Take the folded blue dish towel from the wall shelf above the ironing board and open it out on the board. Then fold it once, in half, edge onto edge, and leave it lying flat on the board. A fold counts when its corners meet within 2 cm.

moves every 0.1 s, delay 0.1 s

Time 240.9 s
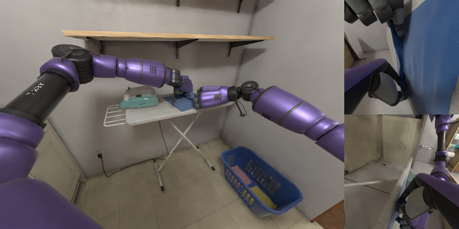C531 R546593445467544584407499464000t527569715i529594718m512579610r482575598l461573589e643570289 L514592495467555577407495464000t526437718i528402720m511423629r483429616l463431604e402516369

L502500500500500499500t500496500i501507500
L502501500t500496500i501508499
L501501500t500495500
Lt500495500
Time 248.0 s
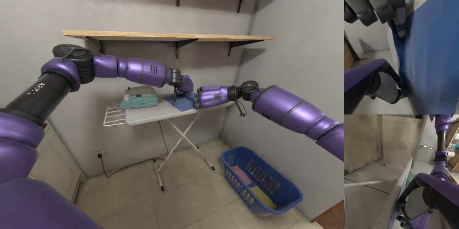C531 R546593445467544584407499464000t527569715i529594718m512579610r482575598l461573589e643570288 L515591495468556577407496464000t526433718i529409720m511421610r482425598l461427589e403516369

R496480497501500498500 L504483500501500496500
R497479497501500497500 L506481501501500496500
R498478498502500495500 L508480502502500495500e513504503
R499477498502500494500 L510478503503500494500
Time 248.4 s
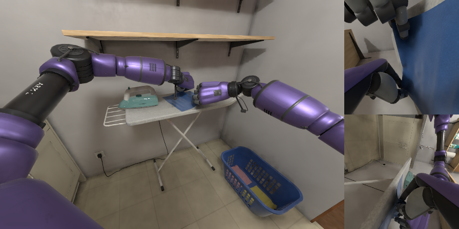C531 R545586444469543584407502464000t527569715i529594718m512579610r482575598l461573589e644565289 L518585496471556577407502464000t526433718i529409720m511421610r482425598l461427589e402516368

R498480497502500495500 L508479502503500495500
R499485497501500496500 L506485500502500496500
R500494499 L503494500
hold
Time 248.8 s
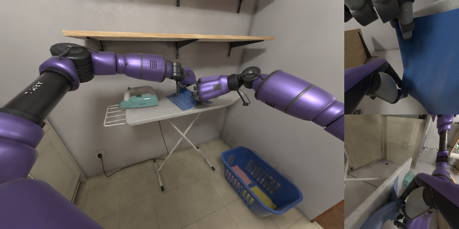C531 R545578444472543586407510464000t527569715i529594718m512579610r482575598l461573589e643557289 L522577498475556579407510463000t526433718i529409720m511421610r482425598l461427589e402515368

hold
hold
hold
hold
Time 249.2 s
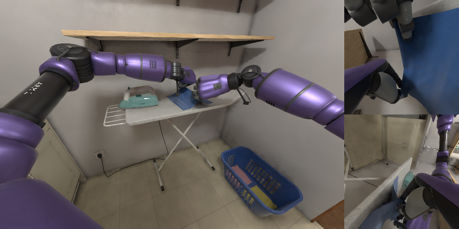C531 R545578444472544585407510464000t527569715i529594718m512579610r482575598l461573589e643556289 L522577498475556579407510464000t526433718i529409720m511421610r482425598l461427589e402515368

hold
hold
hold
hold
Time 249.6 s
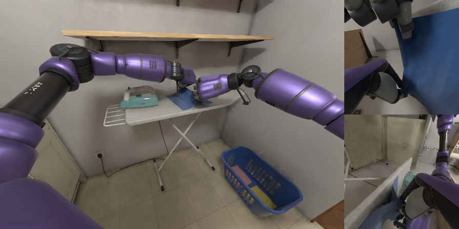C531 R545578444472544585407510464000t527569715i529594718m512579610r482575598l461573589e643556289 L522577498475556579407510464000t526433718i529409720m511421610r482425598l461427589e402515368

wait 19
R501493499501500498500 L502494499501500498500
R503487499502500497500 L504488500501500496500
R505477500502500494500 L506479502502500494500
R507471501502500492500 L509471503503500493500e512505503
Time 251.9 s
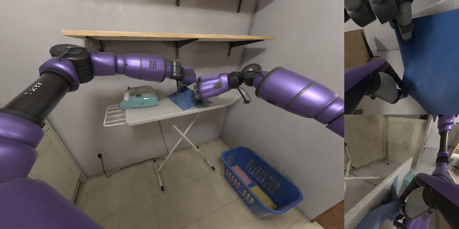C531 R545575444473543586407513464000t527569715i529594718m512579610r482575598l461573589e643555289 L523575498477556580408513464000t526433718i529409720m511421610r482425598l461427589e402516368

R507467501503500491500 L511468504503500492500e514505503
R508468501503501490500 L512466504504501491500e511508504
R512469503503501490500 L513469505504501490500e513512506
R514469504503501491500 L515470506505500490500e517512506
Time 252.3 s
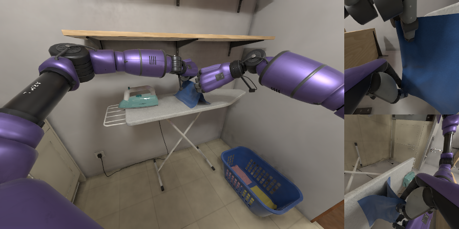C531 R549563446478542588410526465000t527569715i529594718m512579610r482575598l461573589e641543289 L528562500483555582410525464000t526433718i529409720m511421610r482425598l461427589e402515368

R518475504503501492500 L519476506505500492500
R521478507503501492500 L522478506505501492500
R517484505502500494500 L517484504504501494500
R510488503501501496500 L510488503504500496500
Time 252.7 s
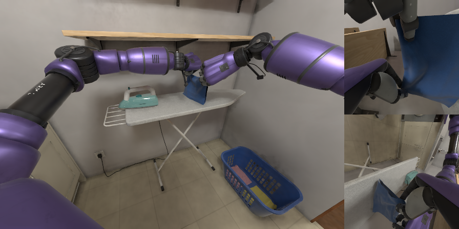C531 R557552449483540590414539467000t526569715i529594718m512579610r482575598l461573589e638533289 L536551504490553584414538466000t526433718i529409720m511421610r482425598l461427589e406517369

L505495501
R501497499 L502498499502501499500
hold
hold
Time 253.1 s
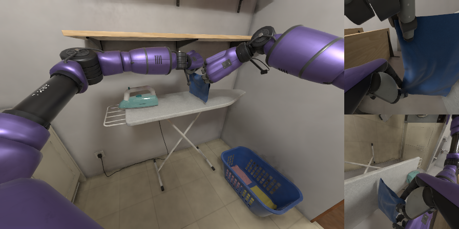C531 R560549450485540590415542467000t526569715i529594718m512579610r482575598l461573589e636530289 L540548505491551585416542466000t526433718i529409720m511421610r482425598l461427589e409518370

R500498498501500500500
hold
L500498499
R499499499
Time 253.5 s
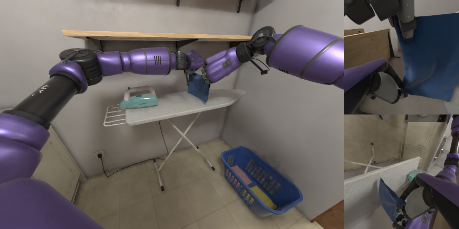C531 R560549450485539591415542468000t526569715i529594718m512579610r482575598l461573589e637530289 L540548505492551586416542467000t526433718i529409720m511421610r482425598l461427589e408519370

hold
hold
Rt503522492
hold
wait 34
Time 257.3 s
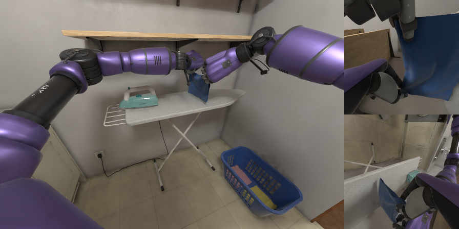C531 R560549450485539591415542468000t526569715i529594718m512579610r482575598l461573589e637530289 L540548505492551586416542467000t526433718i529409720m511421610r482425598l461427589e408519370

hold
hold
hold
hold
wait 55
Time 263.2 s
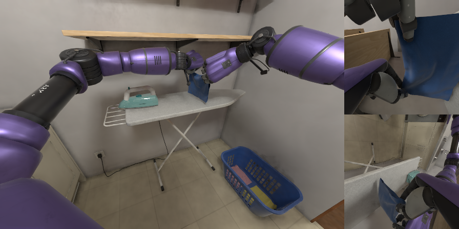C531 R560549450485539591415542468000t526569715i529594718m512579610r482575598l461573589e637530289 L540548505492551586416542467000t526433718i529409720m511421610r482425598l461427589e408519370

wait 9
R496503497500500501500 L496503497
R491508495 L492508496500500501500
R484515493499500502500 L485516494499500503500
R479519491499500504500 L479521492498500504500e495507502
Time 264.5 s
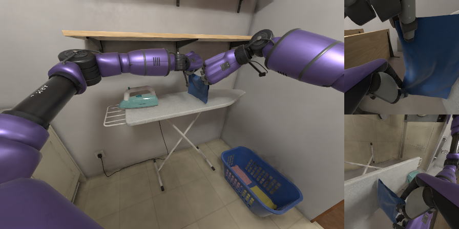C531 R558552449484540591415541467000t526569715i529594718m512579610r482575598l461573589e638531289 L538550504492551586415541467000t526433718i529409720m511421610r482425598l461427589e407519370

R475522489499500504500 L474523490498500504500e490506501
R473523488499499504500 L472523489498500504500
R471523487499499504500 L471524489497499505500
R472523487498499505500 L471525490497499505500
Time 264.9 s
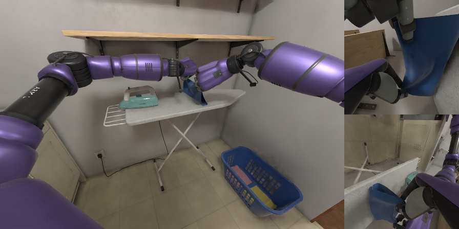C531 R547562445483541590412535467000t526569715i529594718m512579610r482575598l461573589e640537289 L527561500489551585413536467000t526433718i529409720m511421610r482425598l461427589e397521369

R473523488498499505500 L472524490497499505500
R473523488499498504500 L471524489496499505500e491504499
R473522488499498504500 L473524490496499505500e494502499
R474522488498499505500 L474523490497499505500e496503500
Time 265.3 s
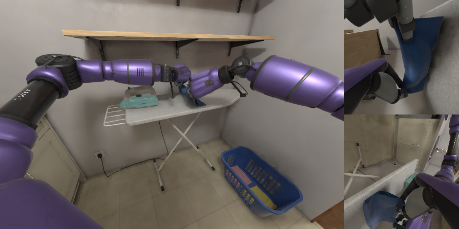C531 R535573440480542589410529466000t526569715i529594718m512579610r482575598l461573589e641542289 L515571495486552584411530466000t526433718i529409720m511421610r482425598l461427589e386523367

R476521489498499505500 L476523490496499506500
R477521490499499505500 L476523491496499506500
R477521490499499505500 L477522491497499505500
R478520490499499504500 L477522491497499505500
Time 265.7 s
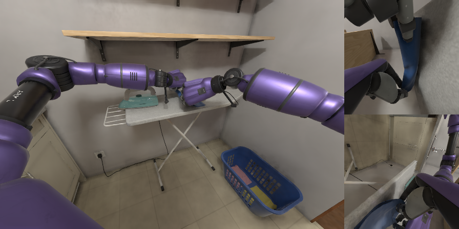C531 R524583436477542588408521466000t526569715i529594718m512579610r482575598l461573589e640549290 L504581491482553583409522466000t526433718i529409720m511421610r482425598l461427589e378524366

R479516490498499504500 L479518492497499505500
R483512492499499504500 L482513493497499504500
R488507494499499503500 L488509495497499503500
R492505496499499502500 L492506496498499503500
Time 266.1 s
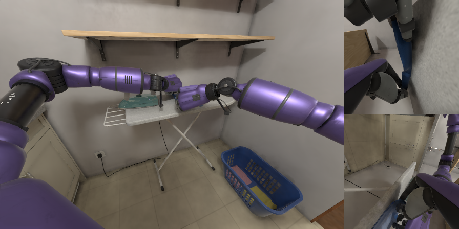C531 R516590433475543587407515465000t526569715i529594718m512579610r482575598l461573589e640554291 L496589488479554581408517465000t526433718i529409720m511421610r482425598l461427589e371526364

L496502498
R499500498
R500498498
hold
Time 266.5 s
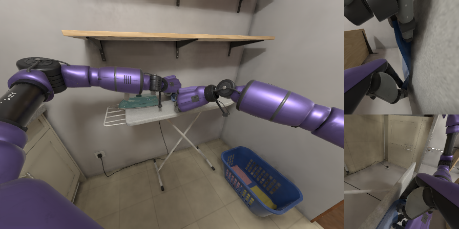C531 R515591432473543586408514465000t526569715i529594718m512579610r482575598l461573589e639556292 L495590488477555581408514464000t526433718i529409720m511421610r482425598l461427589e371526363

hold
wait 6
Rt503518493i504479492m500499501r500500501l501500501 Lt503472490i505528489m500500501l500500501
Rt501501498i501498497m499501505r500500505l502498506 Lt502492495i501503498m500503506r500501503l502503504
Rt500479502i499518501m500495512r501494509l503494508 Lt500518499i498480500m500502514r500504511l501503508
